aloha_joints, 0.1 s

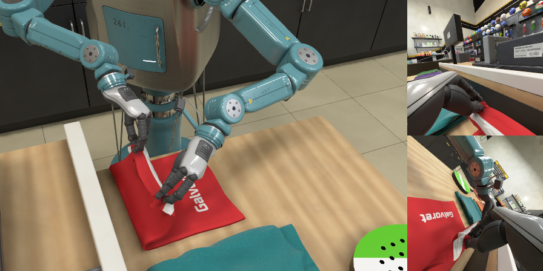R joints 95 -4 -93 79 -132 40 -152, 534 218 902, 34 17 -93, 31 91 28, 0, tips 16 36 125, 21 51 126, 5 51 126. L joints 44 63 -37 103 30 -34 83, 641 339 903, 51 -45 -73, -84 -44 -31, 0, tips 15 -38 125, 22 -51 126, 3 -49 126. Torso joints 219. Camera 1163 611 1561, -71 -26 -65, -38 93 4
[0.768, 1.101, -0.651, 1.806, 0.516, -0.598, 1.452, 0.00, 0.015, -0.038, 0.125, 0.022, -0.051, 0.126, 0.003, -0.049, 0.126, 1.663, -0.076, -1.631, 1.376, -2.307, 0.692, -2.655, 0.00, 0.016, 0.036, 0.125, 0.021, 0.051, 0.126, 0.005, 0.051, 0.126, 0.219]

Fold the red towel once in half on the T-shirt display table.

[0.494, 1.170, -0.496, 1.819, 0.368, -0.394, 1.617, 0.00, 0.020, -0.080, 0.103, 0.018, -0.024, 0.111, 0.006, -0.035, 0.118, 1.616, -0.150, -1.665, 1.371, -2.421, 0.708, -2.604, 0.00, 0.021, 0.077, 0.103, 0.018, 0.023, 0.111, 0.005, 0.037, 0.118, 0.219]
